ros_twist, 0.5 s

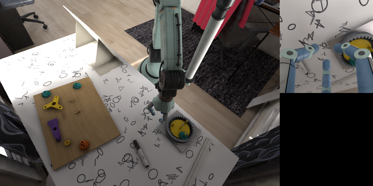R 309 191 109, 1 2 -100, -29 96 2, 35, tips 0 -26 147, 22 13 146, -22 13 146. Base. Camera 686 252 753, -54 -26 -80, -54 84 9

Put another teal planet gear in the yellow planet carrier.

twist: {linear: {x: 0.022, y: -0.199, z: -0.004}, angular: {x: 0.00, y: 0.01, z: -0.03}}
gripper: {position: 0.035}
thumb: {thumb_x: 0.000, thumb_y: 0.000, thumb_z: 0.000}
index: {index_x: 0.000, index_y: 0.000, index_z: 0.000}
middle: {middle_x: 0.000, middle_y: 0.000, middle_z: 0.000}
cmd_vel: {linear: {x: 0.000, y: 0.000}, angular: {z: 0.000}}
